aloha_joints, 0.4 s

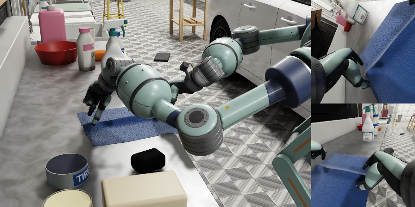R joints 79 -8 -95 89 -151 93 -31, 536 197 936, 37 47 -81, 78 -62 -1, 32, tips 15 15 124, 15 79 125, 6 44 74, -10 40 66. L joints 51 49 -39 88 52 -64 -23, 675 363 940, 28 33 -90, -78 63 0, 39, tips 15 -10 124, 15 -83 126, 7 -44 74, -10 -41 66. Torso joints 393. Camera -75 1180 1419, 50 -78 -37, -85 -53 -1
[0.892, 0.848, -0.682, 1.537, 0.906, -1.110, -0.396, 0.40, 0.015, -0.010, 0.124, 0.015, -0.083, 0.126, 0.007, -0.044, 0.074, -0.010, -0.041, 0.066, 1.383, -0.131, -1.663, 1.551, -2.629, 1.627, -0.543, 0.33, 0.015, 0.015, 0.124, 0.015, 0.079, 0.125, 0.006, 0.044, 0.074, -0.010, 0.040, 0.066, 0.393]

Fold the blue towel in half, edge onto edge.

[0.870, 0.844, -0.685, 1.527, 0.894, -1.082, -0.397, 0.40, 0.015, -0.010, 0.124, 0.015, -0.083, 0.126, 0.007, -0.044, 0.074, -0.010, -0.041, 0.067, 1.367, -0.133, -1.681, 1.541, -2.643, 1.613, -0.533, 0.33, 0.015, 0.014, 0.124, 0.015, 0.079, 0.126, 0.005, 0.044, 0.074, -0.010, 0.041, 0.066, 0.393]
